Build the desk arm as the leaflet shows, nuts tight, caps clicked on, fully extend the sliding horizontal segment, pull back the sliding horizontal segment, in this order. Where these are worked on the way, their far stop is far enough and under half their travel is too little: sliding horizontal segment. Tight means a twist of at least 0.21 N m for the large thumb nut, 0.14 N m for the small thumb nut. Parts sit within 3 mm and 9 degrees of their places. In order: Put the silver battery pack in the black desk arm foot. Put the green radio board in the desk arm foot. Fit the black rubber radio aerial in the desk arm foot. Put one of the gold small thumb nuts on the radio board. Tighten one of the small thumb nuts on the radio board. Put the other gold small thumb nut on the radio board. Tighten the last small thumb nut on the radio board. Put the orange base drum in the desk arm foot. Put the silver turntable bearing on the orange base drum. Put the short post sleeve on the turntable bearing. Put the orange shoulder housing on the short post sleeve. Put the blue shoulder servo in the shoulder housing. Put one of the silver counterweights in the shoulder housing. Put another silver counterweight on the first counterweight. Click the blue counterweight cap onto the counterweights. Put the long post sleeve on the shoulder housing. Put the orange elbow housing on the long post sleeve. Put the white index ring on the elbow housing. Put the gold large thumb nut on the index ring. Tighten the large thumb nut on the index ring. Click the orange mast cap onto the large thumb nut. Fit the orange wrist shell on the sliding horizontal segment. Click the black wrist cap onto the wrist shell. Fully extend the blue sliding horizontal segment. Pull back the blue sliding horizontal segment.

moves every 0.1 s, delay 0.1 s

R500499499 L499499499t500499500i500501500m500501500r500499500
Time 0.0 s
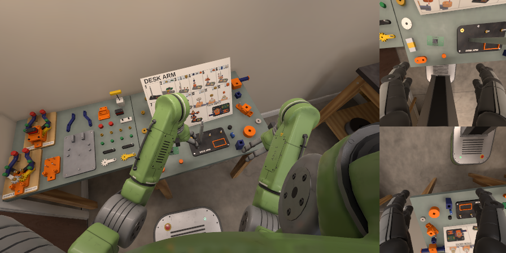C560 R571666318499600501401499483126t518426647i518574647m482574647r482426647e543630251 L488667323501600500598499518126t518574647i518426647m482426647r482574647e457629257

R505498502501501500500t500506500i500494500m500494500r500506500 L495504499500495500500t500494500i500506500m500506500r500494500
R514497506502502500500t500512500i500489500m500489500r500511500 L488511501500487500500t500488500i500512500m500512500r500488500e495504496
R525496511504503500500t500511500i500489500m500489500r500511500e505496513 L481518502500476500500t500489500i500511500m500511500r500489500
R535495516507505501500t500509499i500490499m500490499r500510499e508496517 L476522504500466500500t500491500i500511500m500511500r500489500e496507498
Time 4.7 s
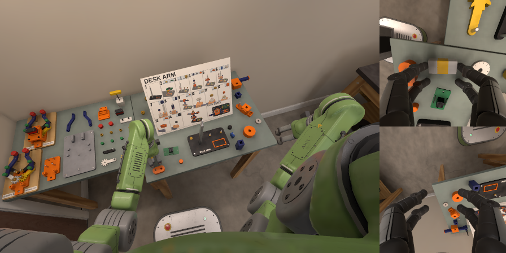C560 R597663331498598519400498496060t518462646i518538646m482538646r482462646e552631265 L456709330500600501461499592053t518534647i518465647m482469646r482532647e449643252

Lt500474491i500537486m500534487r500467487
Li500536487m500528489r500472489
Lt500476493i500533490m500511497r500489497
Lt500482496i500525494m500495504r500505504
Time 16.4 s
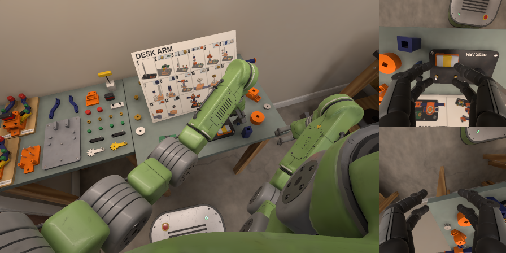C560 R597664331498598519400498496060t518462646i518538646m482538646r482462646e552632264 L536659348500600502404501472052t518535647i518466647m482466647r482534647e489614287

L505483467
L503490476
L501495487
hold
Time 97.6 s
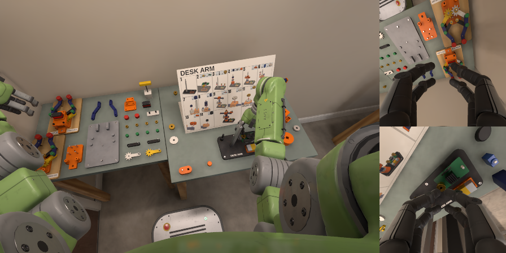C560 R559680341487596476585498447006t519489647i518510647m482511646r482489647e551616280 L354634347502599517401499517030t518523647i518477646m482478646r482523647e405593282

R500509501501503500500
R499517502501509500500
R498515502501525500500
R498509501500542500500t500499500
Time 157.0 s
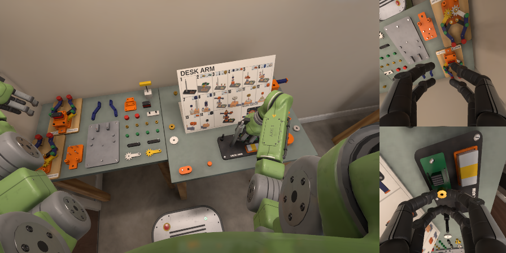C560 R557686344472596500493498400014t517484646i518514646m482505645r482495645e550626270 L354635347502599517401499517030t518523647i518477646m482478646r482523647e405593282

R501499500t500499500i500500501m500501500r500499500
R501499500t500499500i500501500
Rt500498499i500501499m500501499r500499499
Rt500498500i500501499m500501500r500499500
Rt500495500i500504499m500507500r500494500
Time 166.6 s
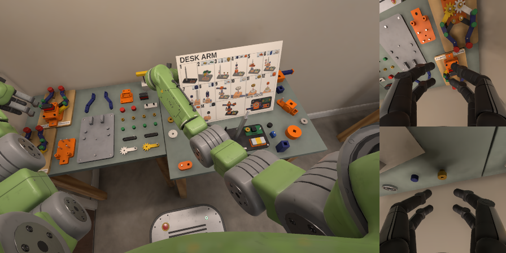C560 R481665414513566574402498519042t518471647i518529646m482529646r482471647e515622304 L354636347502599517401499517030t518523647i518477646m482478646r482523647e406594282

R502525499
R502522499501500501500
R502513499
hold
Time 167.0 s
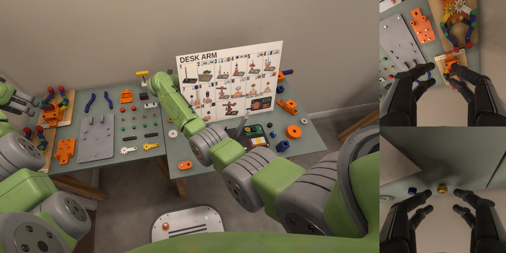C560 R481674414513566574402498520042t518471647i518529646m482529646r482471647e515623304 L354636347502599517401499517030t518523647i518477646m482478646r482523647e406594281

R501499498500500500500
hold
R501499499
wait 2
R501499499t500506500i500495500m500495500r500506500
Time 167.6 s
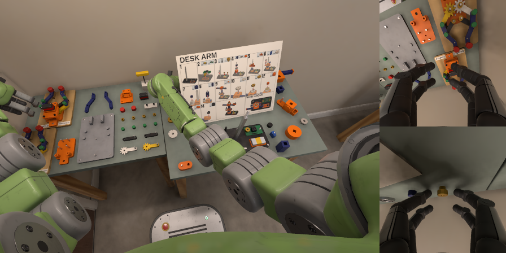C560 R481674414513566574402498520042t518471647i518529646m482529646r482471647e515623304 L354636347502599517401499517030t518523647i518477646m482478646r482523647e406594281

Rt500511500i500489500m500489500r500511500
R500499499t500512500i500488500m500488500r500512500
Rt500512500i500488500m500488500r500512500
Rt500505500i500495500m500495500r500505500
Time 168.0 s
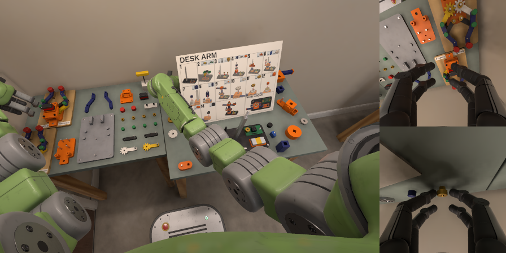C560 R481674414513566574402498520018t518484647i518518647m482517647r482483647e514622304 L354636347502599517401499517030t518523647i518477646m482478646r482523647e406594281

Rt501500500i500501500m500495500r500505500
Rt500505498i500493497m500496498r500505498
Rt500511496i500485494m500488495r500512495
Rt500516493i500477491m500482491r500518491
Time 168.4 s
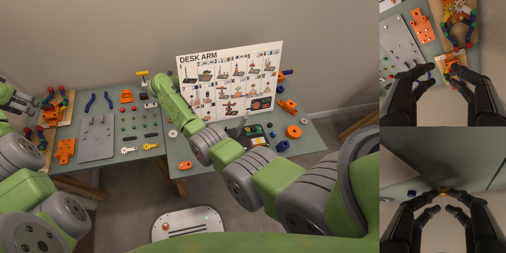C560 R481674414513566574402498520016t518486647i518517646m482510645r482491645e514622304 L354636347502599517401499517030t518523647i518477646m482478646r482523647e406594281

Ri500477490r500515492
R501497498t500516493i500477490m500488494r500513494
R500487496
R497476492
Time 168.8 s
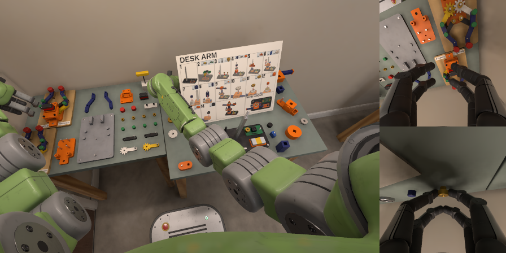C560 R481672413513566574402498520015t518486647i518517646m482506643r482495643e515623303 L354636346502599517401499517030t518523647i518477646m482478646r482523647e406594281

R491464486
R486456480
R483450476
R482448474
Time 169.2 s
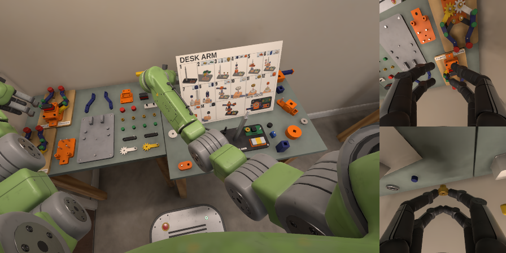C560 R475656406513565574402497519015t518486647i518517646m482506643r482495643e513623299 L354636347502599517401499517030t518523647i518477646m482478646r482523647e406594281

R481447473
R480446472
R480447471
R481448471
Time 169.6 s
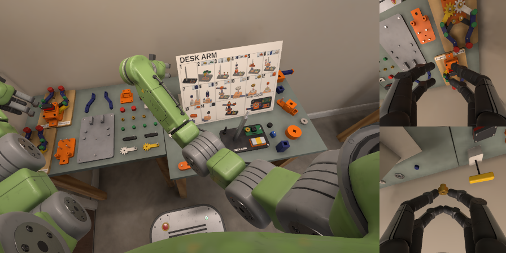C560 R467634395513565575402497519015t518486647i518517646m482506643r482495643e509619296 L354636347502599517401499517030t518523647i518477646m482478646r482523647e406594282

R491450467
R506452464
R526466463
R542480465
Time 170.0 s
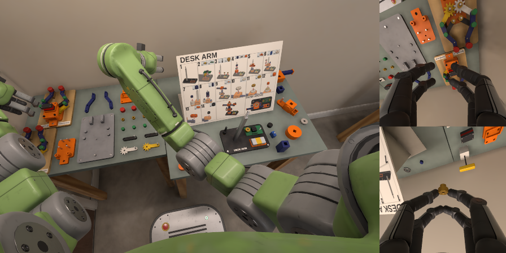C560 R469616381512565575402497519015t518486647i518517646m482506643r482495643e508617291 L355636347502599517401499517030t518523647i518477646m482478646r482523647e406594282

R550492469
R549496473
R541499479
R531500484
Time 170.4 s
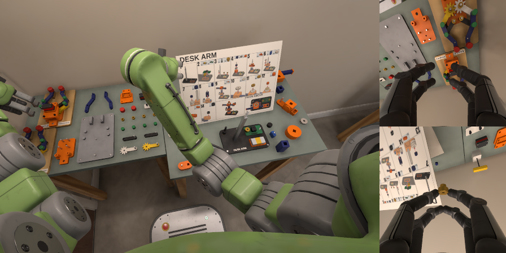C560 R487614371512565575402497519015t518486647i518517646m482506643r482495643e519623283 L354636347502599517401499517030t518523647i518477646m482478646r482523647e405594282

R518500490
hold
hold
hold
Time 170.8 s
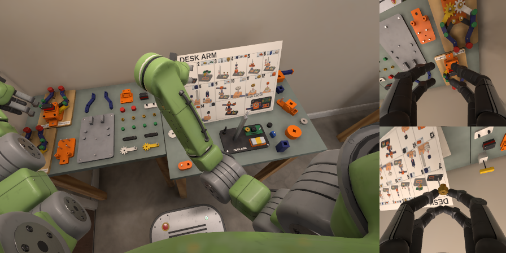C560 R491614368513566574402498519015t518486647i518517646m482506643r482495643e522624281 L354636347502599517401499517030t518523647i518477646m482478646r482523647e405594282

hold
hold
R501497499e502493498 L501496499
R501491499e502486498 L501490499
R501482499e501480499 L501481499
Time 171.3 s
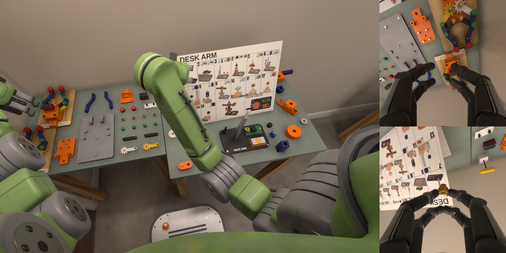C560 R491615368513566574402498520015t518486647i518517646m482506643r482495643e523623280 L354637347502599517401499517030t518523647i518477646m482478646r482523647e406593282

R502476498e500477501 L502476499e499479501
R502471499e500472501 L502471499e499475501
R502473499e500472500 L501472499e499474501
R501478499e500477500 L501477499e499478501
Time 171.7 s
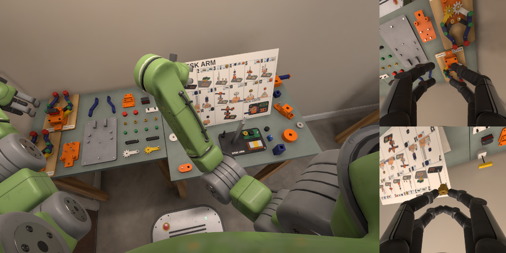C560 R491614368513566574402498519015t518486647i518517646m482506643r482495643e523622280 L354636347502599517401499517030t518523647i518477646m482478646r482523647e406593282

R501485499e499487502 L501485499e499486501
Re499496502
hold
hold
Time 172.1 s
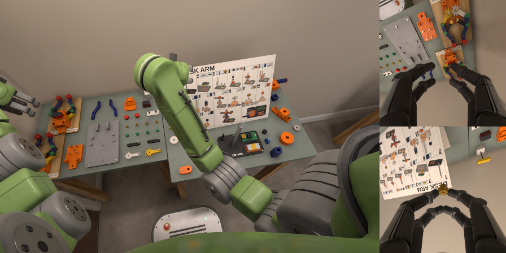C560 R491614368513566574402498519015t518486647i518517646m482506643r482495643e523624281 L354636347502599517401499517030t518523647i518477646m482478646r482523647e405594282

hold
Ri501477491
R505499497500499500500i501477491
R515500495499497499500i501477491
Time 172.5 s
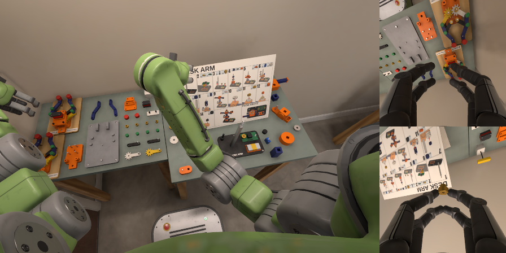C560 R491614368513566574402498519015t518486647i518517646m482506643r482495643e523624280 L354636347502599517401499517030t518523647i518477646m482478646r482523647e406594282

R526499493497494498500i501477490
R536498493496487497500i501477490 L502498499
R541496494497481497500i501477490
R541496497498477498500i501477490
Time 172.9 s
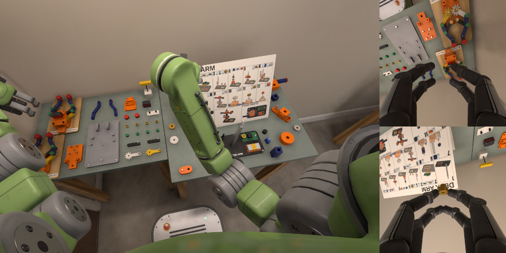C560 R502614366505568573400501506015t518486647i518517647m482506643r482495643e532626276 L354636347502599517401499517030t518523647i518477646m482478646r482523647e406594282

R538495500499475499500i501477490
R536494502499473499500i501477490
R535493502499471499500i501477490
R535494501498471499500i501477490
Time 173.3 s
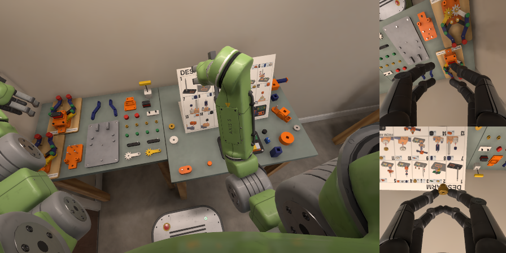C560 R516612366480570569405503470015t518486647i518517647m482506643r482495643e542627276 L354636347502599517401499517030t518523647i518477646m482478646r482523647e405594282

R535499500498471500500i502477490
R535506497498471500500i502477490
R534513494499472500500i502477490
R531521491499475501500i502477490
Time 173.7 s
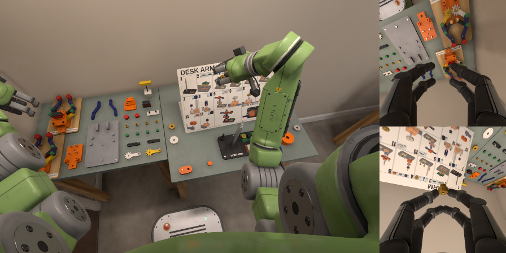C560 R529613365455571553425502434015t518486647i518517647m482506643r482495643e550624280 L354636347502599517401499517030t518523647i518477646m482478646r482523647e405594282

R529526489499477501500i502477490
R527529487498478501500i502477490
R525528487499480501500i502477490
R520523489499485500500i502477490
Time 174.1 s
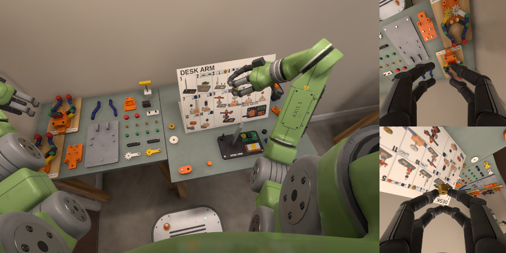C560 R540624361439571534450499413015t518486647i518517647m482506643r482495643e556625281 L354636347502599517401499517030t518523647i518477646m482478646r482523647e405594282

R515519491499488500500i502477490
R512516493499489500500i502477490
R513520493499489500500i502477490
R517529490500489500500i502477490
